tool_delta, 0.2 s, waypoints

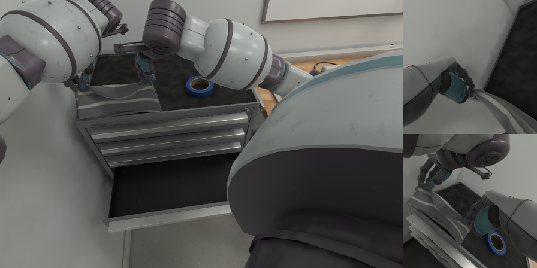R -169 406 569, -13 99 6, -38 -11 92, 0, tips 21 63 148, 34 65 154, 5 64 152. L -397 430 570, -16 92 -35, 94 3 -34, 0, tips 22 -53 151, 31 -71 155, 6 -67 153. Camera 1518, 0 77 64, 100 0 0

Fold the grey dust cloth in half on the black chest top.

R500495507501500499500t505521488i495478489m501493496 L500502507500499499500t501489496i499511496m500503498
